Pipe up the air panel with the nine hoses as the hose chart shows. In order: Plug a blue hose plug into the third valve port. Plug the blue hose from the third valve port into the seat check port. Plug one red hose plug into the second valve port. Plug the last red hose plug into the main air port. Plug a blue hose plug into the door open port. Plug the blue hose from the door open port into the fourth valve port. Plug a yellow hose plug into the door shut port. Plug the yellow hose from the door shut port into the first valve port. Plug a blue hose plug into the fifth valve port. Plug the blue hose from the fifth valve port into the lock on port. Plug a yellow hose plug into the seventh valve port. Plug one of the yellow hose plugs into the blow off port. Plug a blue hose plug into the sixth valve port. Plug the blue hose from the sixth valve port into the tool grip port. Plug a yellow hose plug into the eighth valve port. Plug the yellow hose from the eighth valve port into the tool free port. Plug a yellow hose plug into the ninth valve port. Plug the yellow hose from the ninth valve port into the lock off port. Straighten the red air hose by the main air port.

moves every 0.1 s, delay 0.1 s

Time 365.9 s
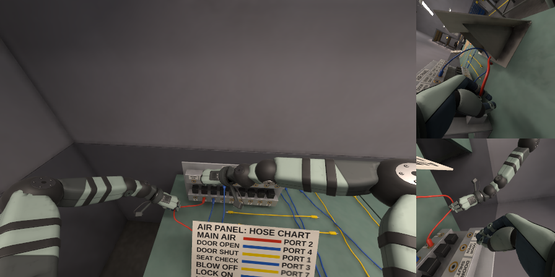C534 R501619339490588547402484508000t512537604i520542605m506543605r492536547e587550286 L460667336509598517402506516000t512469604i513452605m506463562r492466556e402572292

hold
hold
Lm499500501
hold
hold
hold
Li501507498
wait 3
Lm501500500
hold
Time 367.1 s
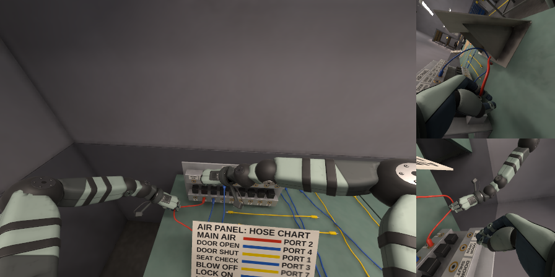C534 R501619339490588547402484508000t512537604i520542605m506543605r492536547e587550286 L460667336509598517402506516000t512469604i513453605m505463563r492466556e402572292

hold
hold
hold
hold
Lm499500500
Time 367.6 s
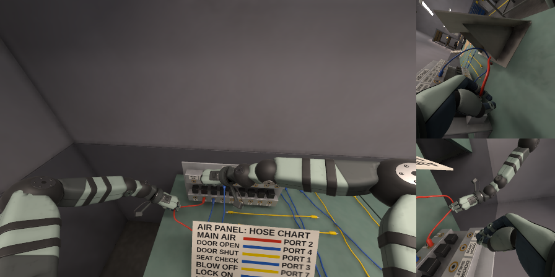C534 R501619339490588547402484508000t512537604i520542605m506543605r492536547e587550286 L460667336509598517402506516000t512469604i513453605m506463563r492466556e402572292

Li501506499
hold
hold
Li501507498
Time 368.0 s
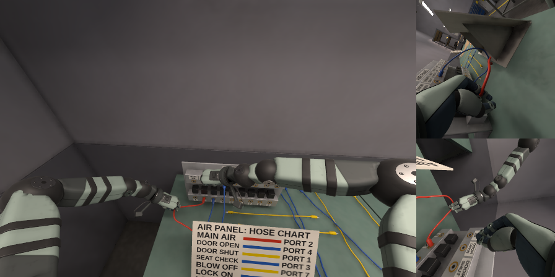C534 R501619339490588547402484508000t512537604i520542605m506543605r492536547e587550286 L460667336509598517402506516000t512469604i513452606m505464562r492466556e402572292

hold
hold
Li501507497
hold
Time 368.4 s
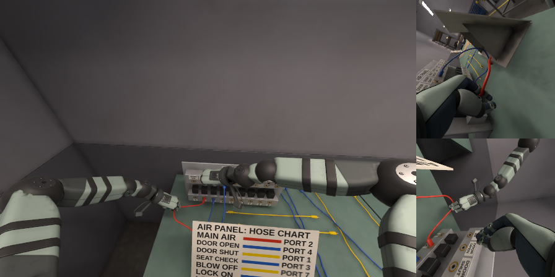C534 R501619339490588547402484508000t512537604i520542605m506543605r492536547e587550286 L460667336509598517402506516000t512469604i514453606m505464562r492466556e402572292

Lm501500500
hold
L498497498
Li500504499
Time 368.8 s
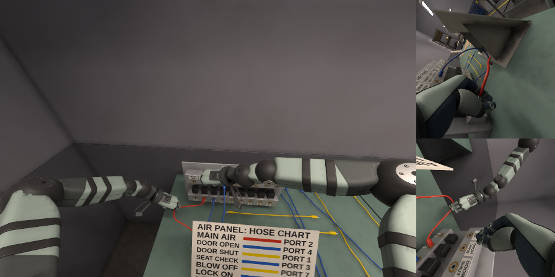C534 R501619339490588547402484508000t512537604i520542605m506543605r492536547e587550286 L460667336509598517402506516000t512469604i514454605m506463562r492466556e403572292

L498497497501500500500
L497497496501501501500i500504499
L496497496501502502500i500504499
L495496495500502502500m499500500
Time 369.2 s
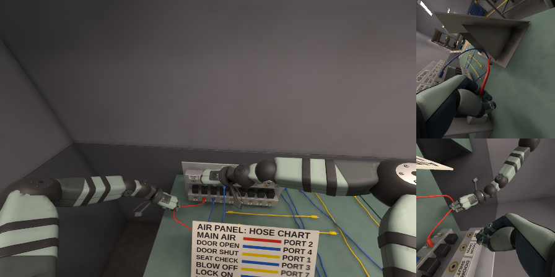C534 R501619339490588547402484508000t512537604i520542605m506543605r492536547e587550286 L460666335508598518402505517000t512469604i513452605m506463563r492466556e402571291

L494495495500503502500
L494495495501503502500
L494496494501503502500i501508498
L493495494501502502500
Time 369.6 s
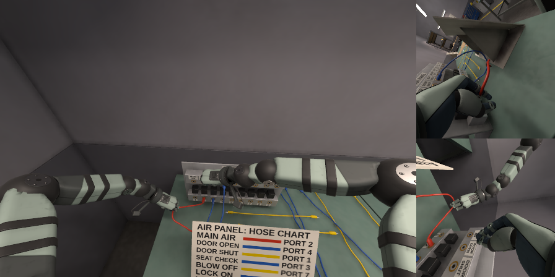C534 R501619339490588547402484508000t512537604i520542605m506543605r492536547e587550285 L458664334505598518402501521000t512469604i513449606m505463563r492466556e402568291

L492495494500502502500i501510497m500500499
L492495494500502502500
L500499499501500499500i501512496
L502501500i501511496
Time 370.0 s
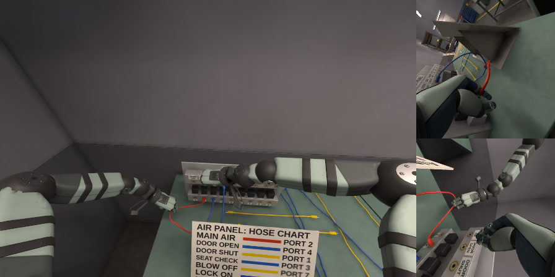C534 R501619339490588547402484508000t512537604i520542605m506543605r492536547e587550285 L457663333503598519403498523000t512469604i513450606m505463562r492466556e402566291

Li501510497
hold
Li501507498
L499499498500500500500i501507498m500500501
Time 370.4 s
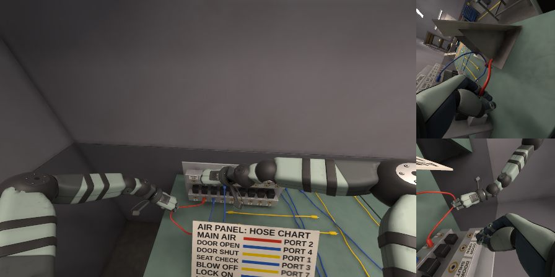C534 R501619339490588547402484508000t512537604i520542605m506543605r492536547e587550286 L459664334504598519402500522000t512469604i514454605m505463561r492466556e403567291

Li501506498
hold
Lm501500501
Li500505498
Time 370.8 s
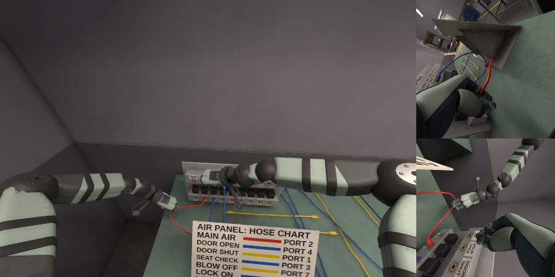C534 R501619339490588547402484508000t512537604i520542605m506543605r492536547e587550286 L459664334504598519402500522000t512469604i514454605m505464562r492466556e403567291

Lm501500502
Li500504499
hold
Li500504499m499499501
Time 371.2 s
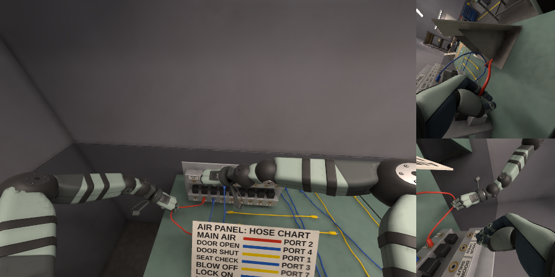C534 R501619339490588547402484508000t512537604i520542605m506543605r492536547e587550286 L458664334504598519402500522000t512469604i514453605m506464563r492466556e403567291

hold
hold
hold
hold
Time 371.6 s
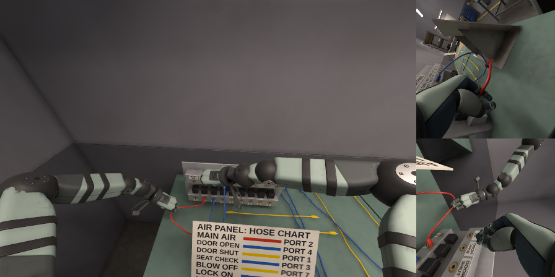C534 R501619339490588547402484508000t512537604i520542605m506543605r492536547e587550286 L458664334504598519402500522000t512469604i513453605m505463563r492466556e403567291

hold
hold
Li500505499
Lm500499500
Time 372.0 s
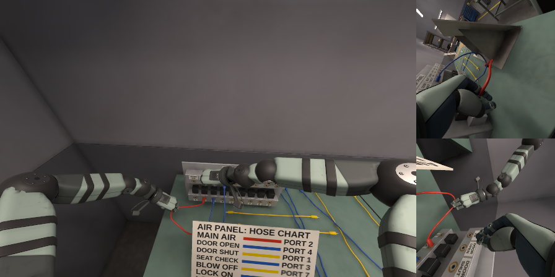C534 R501619339490588547402484508000t512537604i520542605m506543605r492536547e587550286 L458664334504598519402500522000t512469604i513453606m505463563r492466556e403567291

hold
hold
Li501506498
Lm500501500
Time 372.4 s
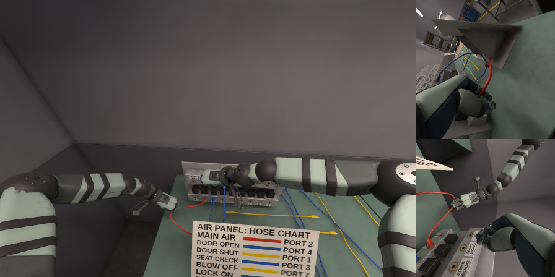C534 R501619339490588547402484508000t512537604i520542605m506543605r492536547e587550286 L458664334504598519402500522000t512469604i513452606m505463562r492466556e403567291

Li501506497
hold
hold
Li500503499
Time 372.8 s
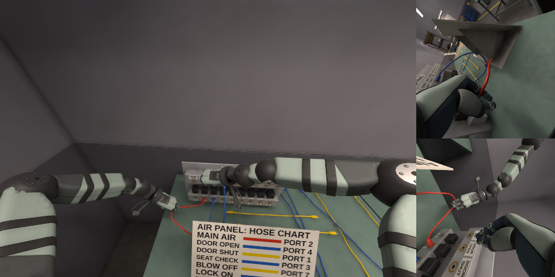C534 R501619339490588547402484508000t512537604i520542605m506543605r492536547e587550286 L458664334504598519402500522000t512469604i514455604m505463562r492466556e403567291

hold
Li500502500
Li500502500
hold
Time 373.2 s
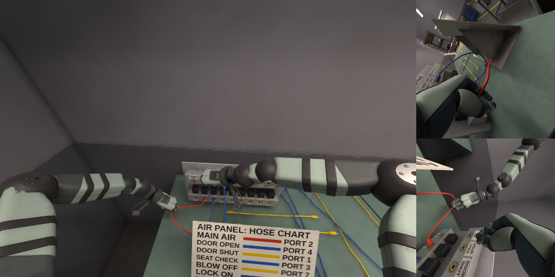C534 R501619339490588547402484508000t512537604i520542605m506543605r492536547e587550286 L458664334504598519402500522000t512469604i514454605m505463563r492466556e403567291

hold
Li500503499
hold
hold
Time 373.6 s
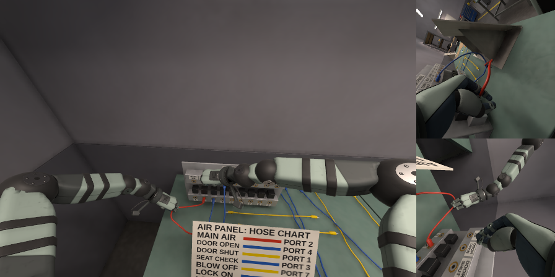C534 R501619339490588547402484508000t512537604i520542605m506543605r492536547e587550286 L458664334504598519402500522000t512469604i513453605m505464563r492466556e403567291

hold
hold
Lm499500499
hold
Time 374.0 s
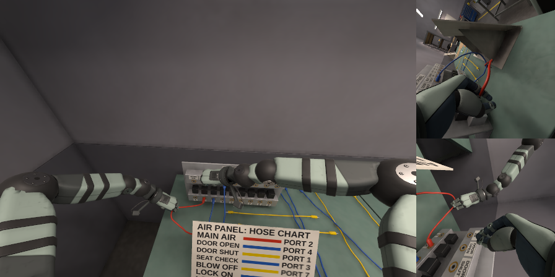C534 R501619339490588547402484508000t512537604i520542605m506543605r492536547e587550286 L458664334504598519402500522000t512469604i513453605m505463563r492466556e403567291

Li500502500
Lm500500499
hold
hold
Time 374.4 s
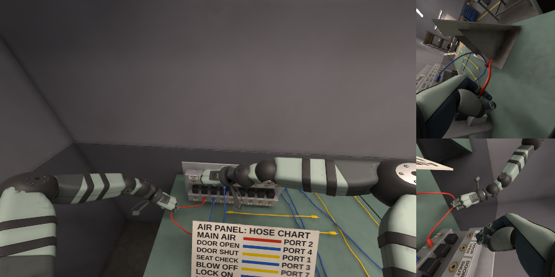C534 R501619339490588547402484508000t512537604i520542605m506543605r492536547e587550286 L458664334504598519402500522000t512469604i513451606m505463562r492466556e403567291

hold
Li500505498
Lm501501500
hold
